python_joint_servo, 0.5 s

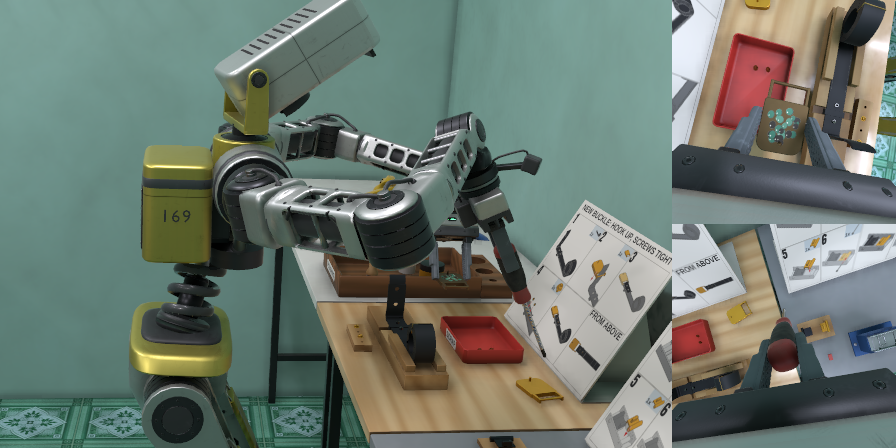R joints 105 63 -81 123 -96 93 -116, 431 -245 1096, 44 -3 -90, -8 -100 -1, 28. L joints 86 54 -94 93 -67 65 -58, 474 185 930, 0 -50 -87, -100 -1 1, 53. Torso joints 410. Base. Camera -74 -1634 1528, 16 95 -26, 99 -15 6
right.servo_j([1.830, 1.097, -1.416, 2.150, -1.671, 1.624, -2.023])
right.gripper.move(0.028)
left.servo_j([1.502, 0.947, -1.646, 1.617, -1.169, 1.139, -1.013])
left.gripper.move(0.053)
torso.move(0.410)
base.move(0.000, 0.000, 0.000)

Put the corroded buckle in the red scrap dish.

right.servo_j([1.830, 1.098, -1.415, 2.151, -1.671, 1.624, -2.022])
right.gripper.move(0.018)
left.servo_j([1.380, 0.721, -1.635, 1.285, -1.169, 1.091, -1.152])
left.gripper.move(0.049)
